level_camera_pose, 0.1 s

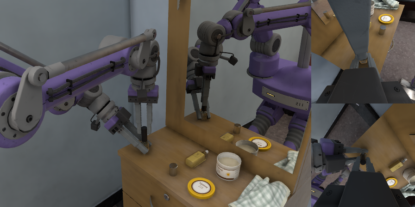R -30 471 743, 1 100 1, 100 -1 -9, 17. L -27 530 740, 72 67 -20, -27 1 -96, 23. Camera 546, 0 46 89, 100 -1 0
R492618436501600501600499491017 L493633435572567480473501404023

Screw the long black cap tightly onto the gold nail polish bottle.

R493618436500600501585500447000 L493633435572567480473500404000
